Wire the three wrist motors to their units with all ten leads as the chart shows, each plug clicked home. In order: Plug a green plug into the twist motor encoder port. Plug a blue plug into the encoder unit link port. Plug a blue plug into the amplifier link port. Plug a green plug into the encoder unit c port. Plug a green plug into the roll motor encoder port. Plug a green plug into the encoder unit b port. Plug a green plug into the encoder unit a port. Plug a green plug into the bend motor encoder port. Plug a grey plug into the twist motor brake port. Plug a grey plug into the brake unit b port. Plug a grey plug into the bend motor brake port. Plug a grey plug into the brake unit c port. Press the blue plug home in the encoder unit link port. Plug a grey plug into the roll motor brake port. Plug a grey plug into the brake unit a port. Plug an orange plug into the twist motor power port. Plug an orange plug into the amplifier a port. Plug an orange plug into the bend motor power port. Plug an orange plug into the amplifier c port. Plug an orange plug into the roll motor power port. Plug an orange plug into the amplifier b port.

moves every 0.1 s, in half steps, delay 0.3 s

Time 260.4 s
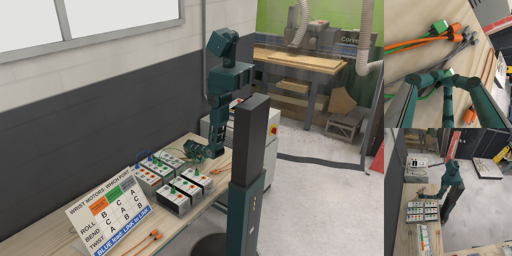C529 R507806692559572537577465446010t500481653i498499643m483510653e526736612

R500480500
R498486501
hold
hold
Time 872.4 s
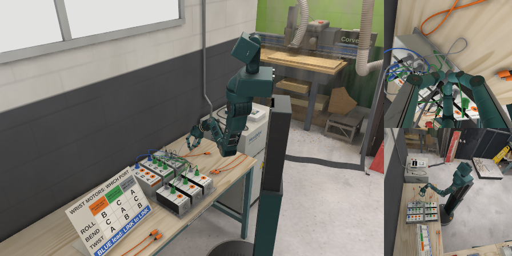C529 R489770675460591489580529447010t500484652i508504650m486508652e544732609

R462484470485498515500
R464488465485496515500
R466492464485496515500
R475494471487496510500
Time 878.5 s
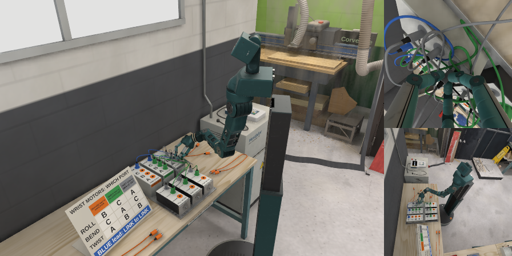C529 R468778659440572466574534442010t500484652i508504650m487508652e541732608

R500498504m503495498
R502500506m503495497
R502500506m503495497
Rm503495498
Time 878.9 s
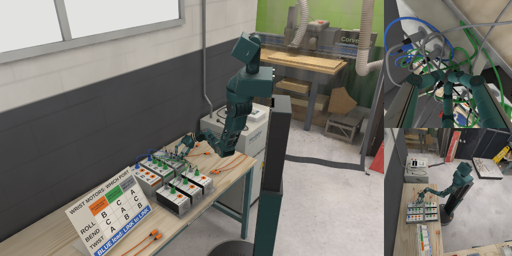C529 R468778659440572466574534442010t500484652i508504650m487508652e541732608

Rm503495498
Rm503495498
Rm503495498
Rm503495498
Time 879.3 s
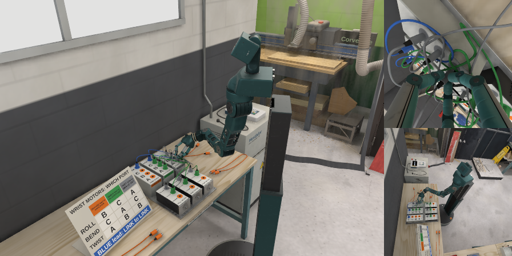C529 R468778660440572466574534442010t500484652i508504650m487508652e540732609

Rm503495498
R499500503m503495498
Rm503495498
Rm503495498
Rt500505498m503495498
Rm503495498
R500502500m503495498
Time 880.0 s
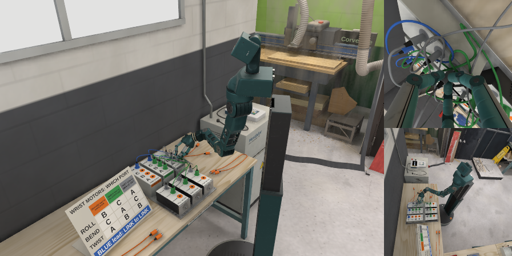C529 R468778661440572466574534442010t500484652i508504650m487508652e540731609

Rm503495498
R500502500m503495498
R500504500m503495498
Rm503495498
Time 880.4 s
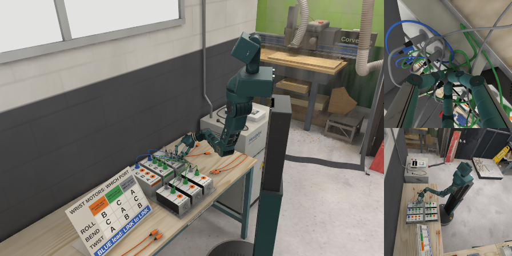C529 R468778661440572466574534442010t500484652i508504650m487508652e540731609

Rm503495498
R500504500m503495498
R499504498m503495498
R499504498m506497498
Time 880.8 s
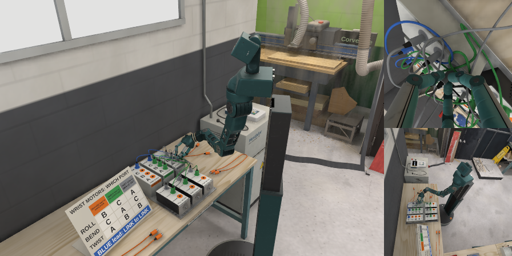C529 R468778661440572466574534442010t500484652i508504650m487508652e540731610

R499506498t500506498i498499499m507496497
Rt500507497i497498498m508495496
R500500500t500508497i496498498m510494495
Rt500509496i495497498
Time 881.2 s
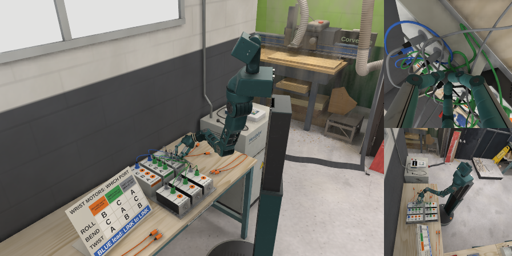C529 R468779661440572466574534442010t500484652i508504650m487508652e540731610

hold
hold
hold
R497500499
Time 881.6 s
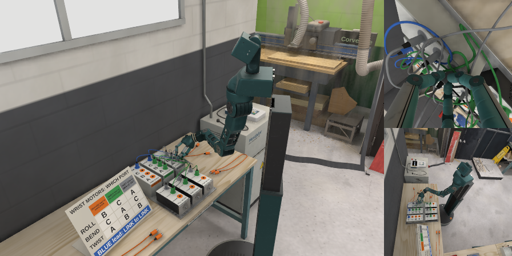C529 R468779661440572466574534442009t500484652i506504649m487508652e540731610

Rt500508496i497498498
hold
R497502499t500510496i495497497m512493494
Rt500509496i496498497m511494494
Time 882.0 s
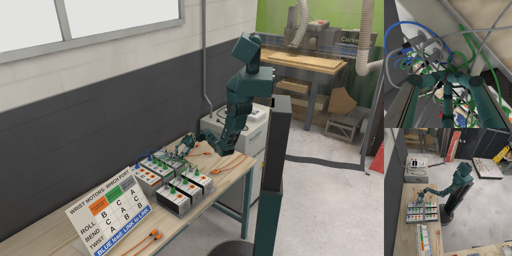C529 R468779661440572466574534442009t500484652i506504649m487508652e540731610

R497504499t500510496i495497497m512493494
R497506499t500511495i493496496m513492493
hold
R499508498
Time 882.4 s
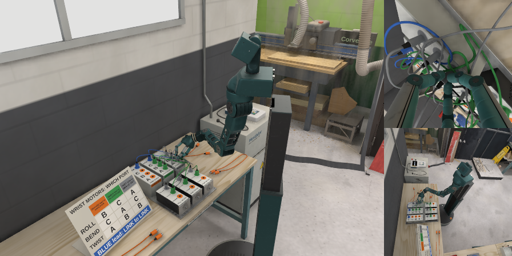C529 R468779661440572466574534442008t500484652i506504649m487507652e540731610

R499508498
R499508498
R497508499
R497508499
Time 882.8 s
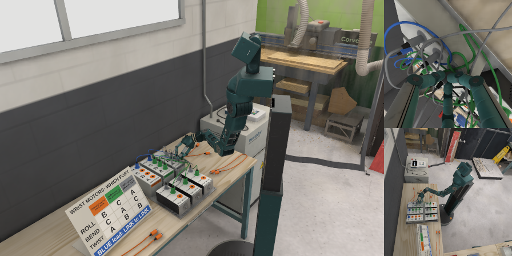C529 R468779661440572466574534442008t500485652i506503649m487507652e540731610

R497510499
hold
R497510497
R497510497
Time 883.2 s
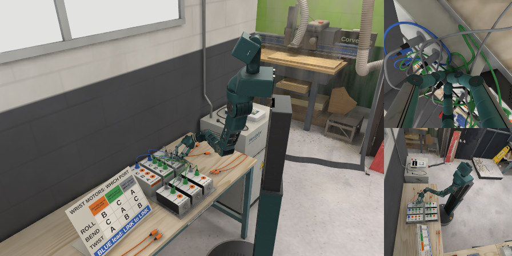C529 R468780661440572466574534442008t500484652i506503649m487507652e540731610

hold
hold
hold
hold
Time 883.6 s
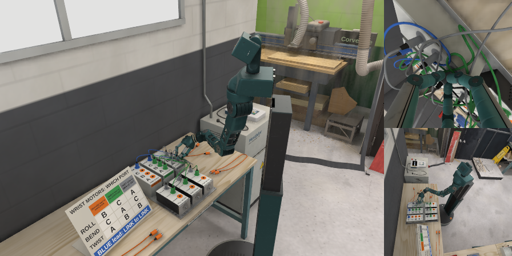C529 R468780661439572466574534442007t500484652i505503648m487507652e540731610

hold
R499508498
hold
R499508498
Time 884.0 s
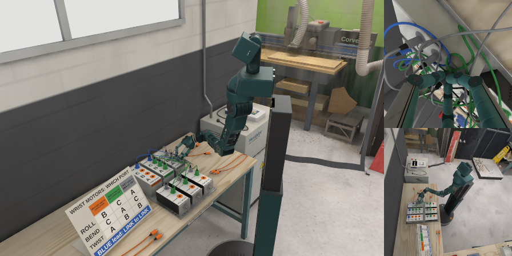C529 R468780661439572466574534442006t500485652i504502648m487507652e540731610

R497508499
hold
R497508497
hold
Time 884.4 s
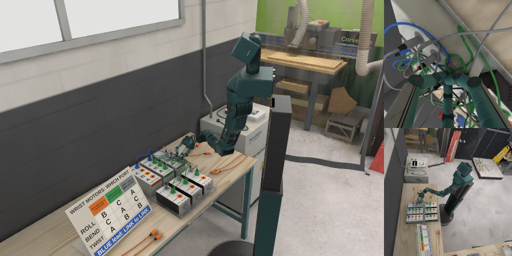C529 R469781661439572466574534442001t500487651i501501646m489506651e540731610

R497510499
hold
R496510500
hold
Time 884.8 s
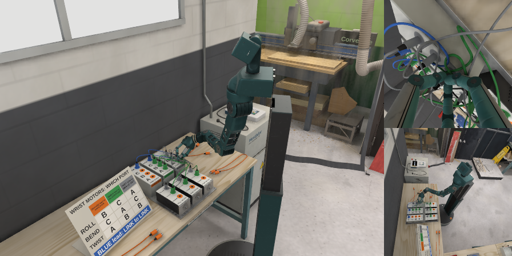C529 R469781661439572466574534442001t500488651i501501646m489506651e540731610

R495510498
hold
R497510497
hold
hold
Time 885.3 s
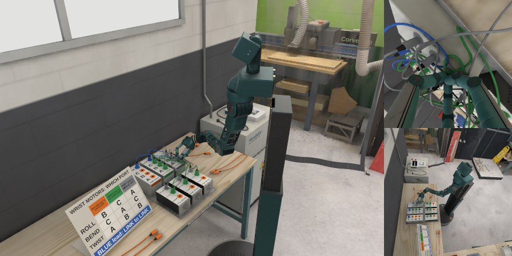C529 R469782661439572466574534442001t500488651i501501646m489506651e540731611

hold
hold
hold
hold
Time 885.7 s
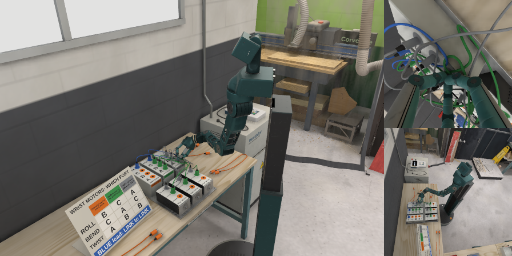C529 R469782661439572466574534442000t500488651i501501646m489506651e540731611

hold
Ri499500500m510494494
R497506499t500506498i501500501m509495495
R497504499t500505498
Ri501501501m508495496
R500502500
R500500500i502501501
R500500500t500503499i504502503m505497497
R500498500t500498500i509505504m500500499
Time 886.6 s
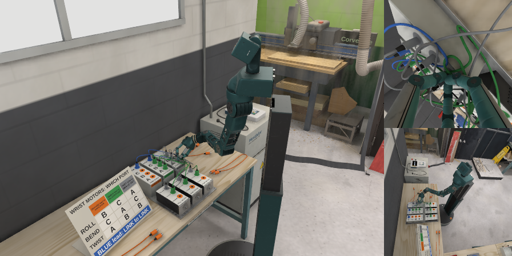C529 R469782661439572466574534442001t500488651i501501647m489506652e540731611

R497494499504500494500t500493501i515508505m494503500
R495492498507500486500t500492501i515509505m494504501
R491494495511502480500t500493502i514508505m493504502
R489496494512502478500t500497501i512507504
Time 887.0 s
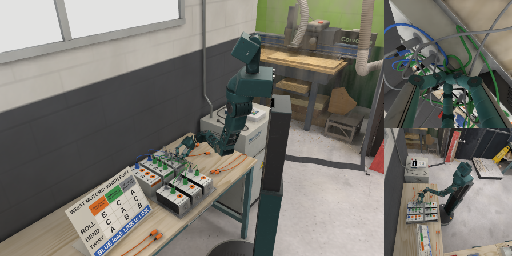C529 R469781661440572466574534442004t500487651i504503648m489506651e540731610

R489496494512500478500i511506504m499501500
R490496498511500480500t500501500i509505503
R490498498508500484500
R493500499506502489500m501500500
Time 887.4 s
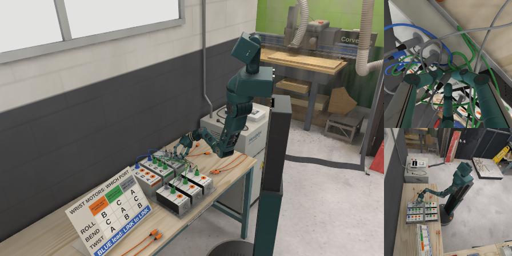C529 R467780660451583473578528444023t500480653i516509652m482510653e539732607

R495500498504500494500
Ri502501501
R500500500i501501501
Ri500500501
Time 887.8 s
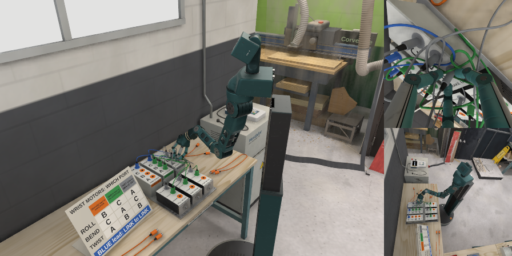C529 R466780660460589478580523445026t500481653i521512653m483510652e537732606

Rt500501500i498499500m501499500
R500498500t500504499i495497498m503498499
R497496499t500508497i490494495m508495496
R497496499t500505500i494497499m504498500
Rt500499501m498501501
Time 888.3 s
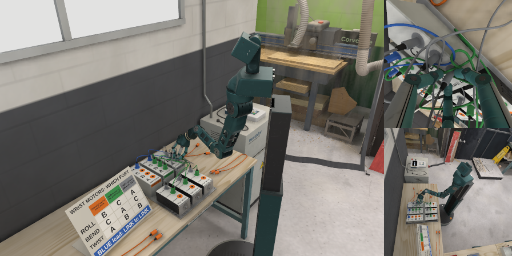C529 R466779660460589478581522445024t500481653i520511654m484510652e537732606

Rt500503499i498499500m503498499
Rt500512494i488493493m514492492
Rt500513494i487492492m515491492
Rt500513494i485491491m516491491
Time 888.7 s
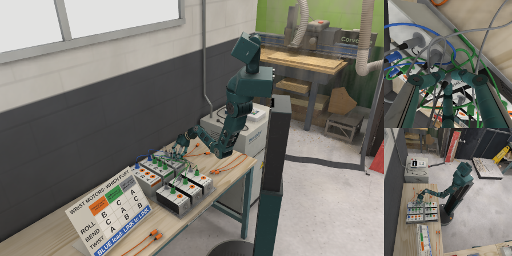C529 R466779660460589478581522445016t500484653i514508652m485509652e537732606

Rt500514493i484491490m517490490
hold
hold
hold
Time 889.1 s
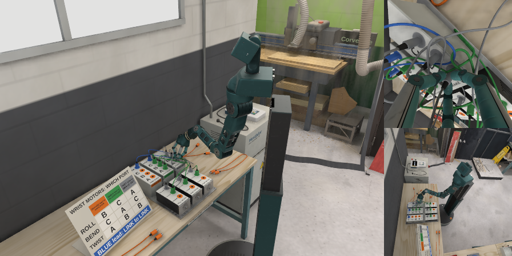C529 R466779660461589478581522445012t500487652i513507651m487507651e537732606

hold
Rt500516491i480489487m520488487
R499502498t500518490i478487486m522487485
Rt500519489i477487484m523487484
hold
R497504499
hold
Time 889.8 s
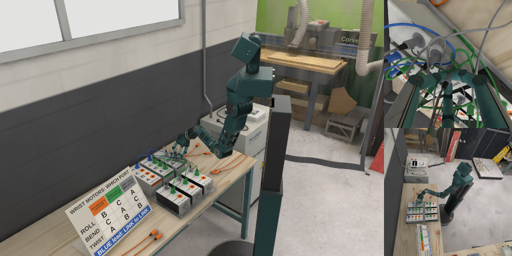C529 R466779660461589478581522445011t500487652i513507651m488507651e537732606

R497504499
R497506499
R497508499
hold
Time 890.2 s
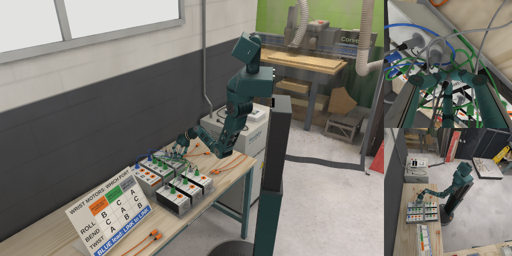C529 R466779660460589478581522445011t500487652i513507651m488507651e537732606

R498510496
R498512496
hold
R497514497
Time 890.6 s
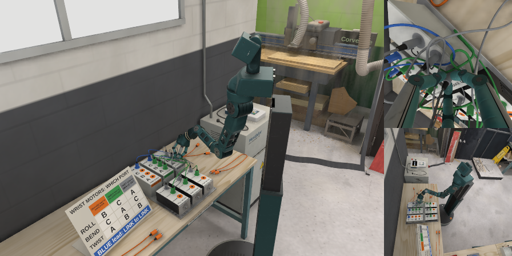C529 R466779660460589479581523445011t500487652i512507651m488507651e537732606

hold
R497514497
R497516497
hold
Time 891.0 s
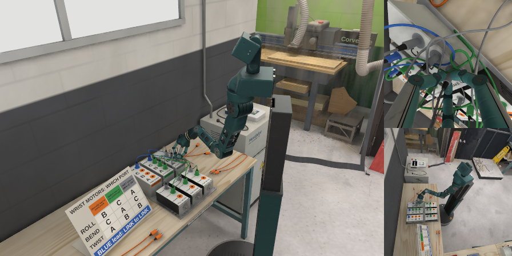C529 R466779660460589479580523445010t500487651i512507651m488507651e537732606

R497518497
hold
R497514497
hold
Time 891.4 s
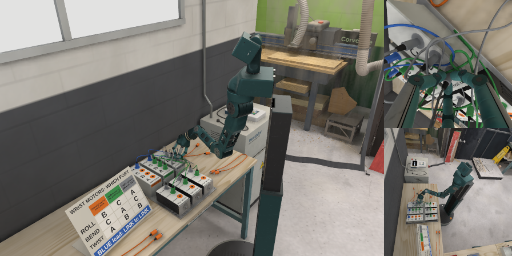C529 R466780660460589479581523445010t500487651i512507651m488507651e537732606

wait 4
R498510496
R498508496
R498506496
R500502496
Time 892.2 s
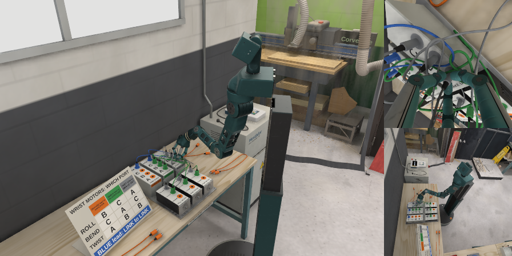C529 R466780660460589479581523445010t500487651i512507651m488507651e537732606

R501500497
R501498497
R501496497
R501494497
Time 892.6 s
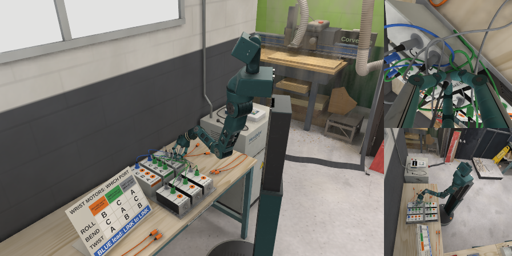C529 R466780660460589479581523445011t500487651i512507651m488507651e537732606

hold
R500492496
hold
hold
hold
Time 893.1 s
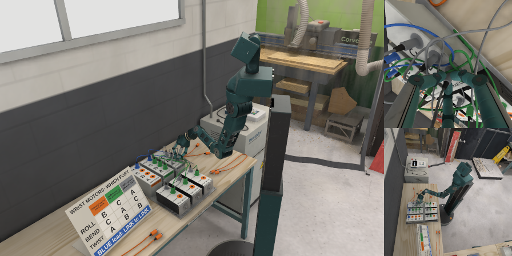C529 R466780660461589478581522445011t500487651i512507651m488507651e537732606

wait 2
R500492500
R500490500
R500488500
R500488500
hold
R500490500
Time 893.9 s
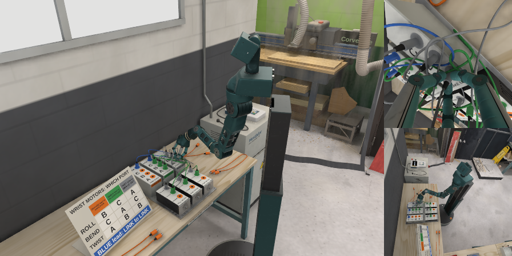C529 R466780660461589478581522445011t500487651i512507651m488507651e537732606

hold
hold
hold
hold
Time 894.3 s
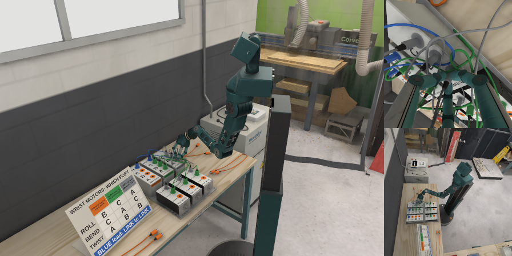C529 R466779660461589478581522445011t500487652i512507651m488507651e537732606

hold
hold
R499500498501500497500
R499498498502500495500
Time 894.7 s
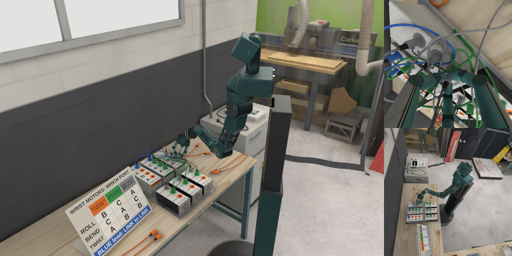C529 R466778660460589478581523445010t500487651i512507651m488507651e537732606

R498498496504500494500
R498498496504500494500t500516491i481489488m520488487
R498500496504500494500t500513493i485491491m516491490
R499500498
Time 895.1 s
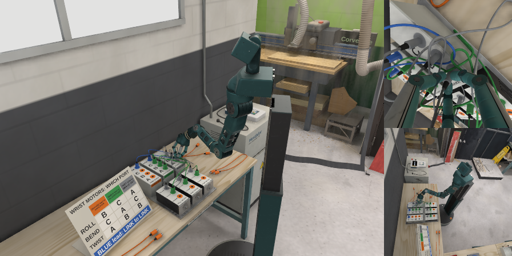C529 R466778660462590479581522445010t500487651i512507651m488507651e537732606

R500500500503500497500
hold
R500500500500500500500
hold
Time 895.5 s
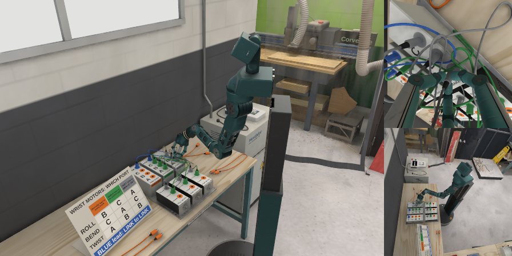C529 R466777660465592482582520446010t500487652i512507651m488507651e536732605

hold
hold
hold
hold
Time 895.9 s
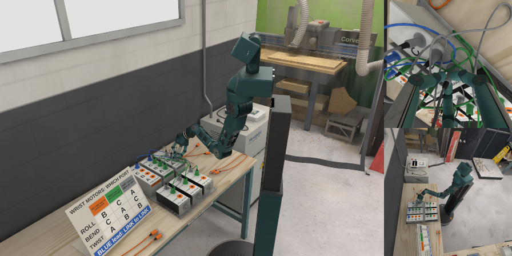C529 R466777660466592482582520446010t500487652i512507651m488507651e536732605

R500502500
hold
R500502500
R500504500
R499504498
R499504498
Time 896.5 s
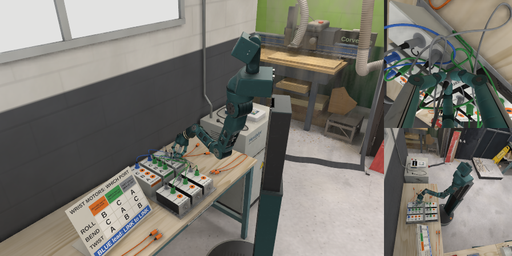C529 R466778660466592482582520446011t500487652i512507651m488507651e536732605

R499506498t500515492i483490489m518489488
Rt500517490i480489487m521488486
R499506498t500519489i478487485m523486484
R497506499
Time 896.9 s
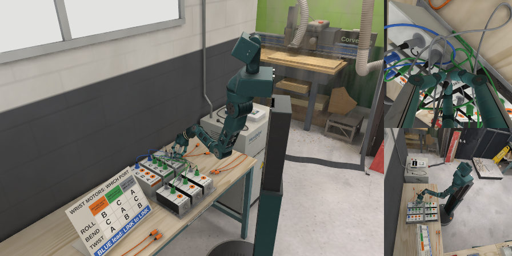C529 R466778660466592482582520446010t500487652i512507651m488507651e536732605

R497506499
hold
hold
hold
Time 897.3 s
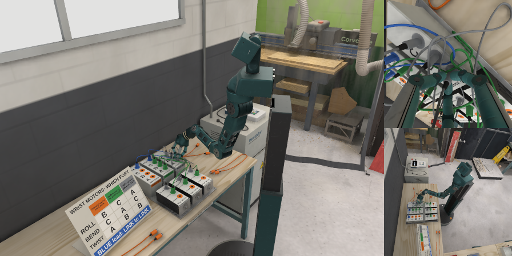C529 R466779660466592482582520446010t500487651i512507651m488507651e536732605

hold
R499504498
R499506498
hold
R501508497
hold
R501508497
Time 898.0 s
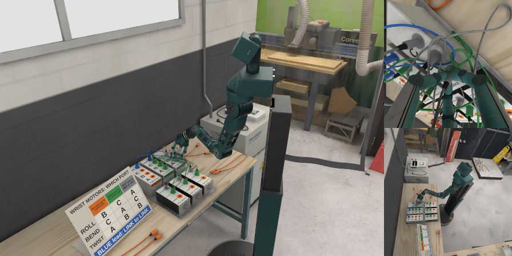C529 R466779660466592483582520446010t500487651i512507651m488507651e536732605

R499510498
hold
R499510498
hold
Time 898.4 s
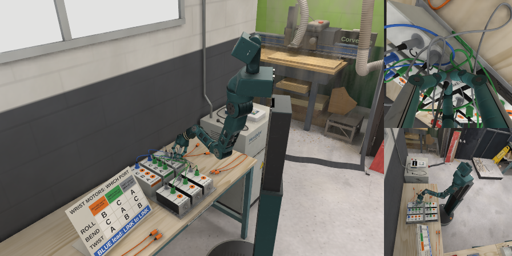C529 R466779660466592483582520446010t500487651i512507651m488507651e536732605

R501512497
hold
R501514497
hold
R499516498
R499518498
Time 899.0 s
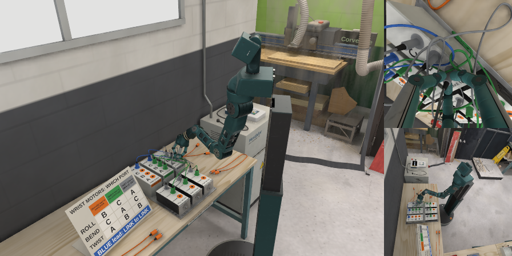C529 R466779660465592483582521446010t500487651i512507651m488507651e536732605

hold
R498514496
R498514496
R500516496
hold
